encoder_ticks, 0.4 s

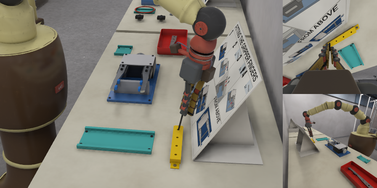R joints 15 57 12 45 2 77 3, 765 -189 103, -18 8 -98, -33 -94 -1, 4. Torso joints 254. Base. Camera 984 -1097 691, -32 80 -50, 93 36 -1
2220,2694,2183,2564,2068,2924,2086,4,254,0,0,2048

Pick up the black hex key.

2220,2691,2177,2560,2067,2934,2087,0,254,0,0,2048
